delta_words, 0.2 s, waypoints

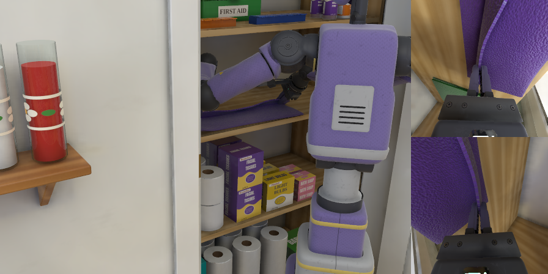R 273 436 1582, -38 71 59, -28 -70 66, 3. L -22 436 1434, -15 96 25, 44 29 -85, 3. Camera 1357, 0 34 94, 100 0 0

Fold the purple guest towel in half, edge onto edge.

R left 1 down 4 away 2 tipaway 1 tipleft 1 open 18 L left 1 down 4 away 2 tipnear 1 open 18
